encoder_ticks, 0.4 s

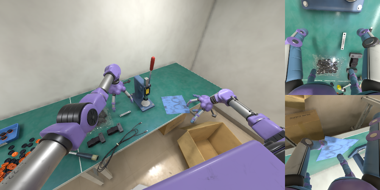R joints -3 60 67 120 -75 -65, 526 -627 52, 42 42 -80, 47 66 59, 54, tips 0 -37 179, 143 0 160, 0 37 179, -146 0 157. L joints 68 -23 17 25 -105 115, 736 -40 148, 0 0 -100, -49 -87 0, 195, tips 0 110 179, 110 0 179, 0 -110 179, -110 0 179. Camera 98 -27 784, 68 -23 -69, -32 -95 0
2016,2727,2815,3418,1193,1314,54,0,-37,179,143,0,160,0,37,179,-146,0,157,2824,1787,2240,2329,855,3361,195,0,110,179,110,0,179,0,-110,179,-110,0,179

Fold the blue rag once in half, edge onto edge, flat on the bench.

1965,2698,2748,3544,1278,1138,54,0,-37,179,147,0,156,0,36,179,-147,0,157,2825,1786,2238,2329,856,3361,195,0,110,179,110,0,179,0,-110,179,-110,0,179
